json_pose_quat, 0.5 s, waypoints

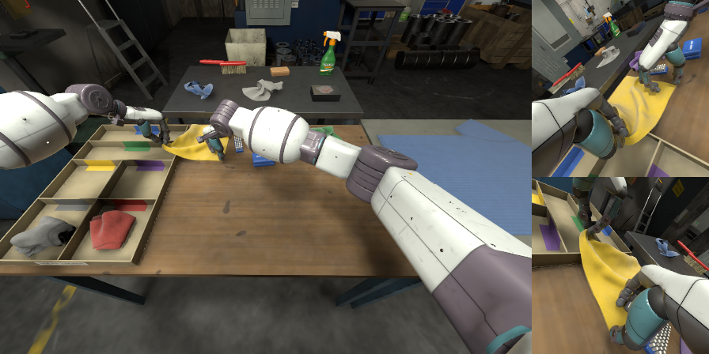R 817 203 828, 0 0 -100, 82 58 0, 37, tips 21 29 153, 30 87 154, 6 88 154. L 816 412 891, 0 0 -100, -83 55 0, 0, tips 20 -57 150, 32 -69 154, 6 -62 151. Base. Head 0 50. Camera 206 0 1407, 64 0 -77, 0 -100 0
{"right": {"position": [0.817, 0.203, 0.828], "rotation": [0.000, -0.460, -0.888, 0.002], "gripper": 0.037, "thumb": [0.021, 0.029, 0.153], "index": [0.030, 0.087, 0.154], "middle": [0.006, 0.088, 0.154]}, "left": {"position": [0.816, 0.412, 0.891], "rotation": [0.000, 0.474, -0.881, 0.001], "gripper": 0.000, "thumb": [0.020, -0.057, 0.150], "index": [0.032, -0.069, 0.154], "middle": [0.006, -0.062, 0.151]}, "base": [0.000, 0.000, 0.000], "head": [0.001, 0.879]}

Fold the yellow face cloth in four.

{"right": {"position": [0.817, 0.203, 0.822], "index": [0.030, 0.086, 0.154], "middle": [0.006, 0.087, 0.154]}, "left": {"position": [0.815, 0.412, 0.891], "thumb": [0.024, -0.075, 0.142], "index": [0.030, -0.052, 0.147], "middle": [0.006, -0.060, 0.150]}, "head": [-0.001, 0.878]}
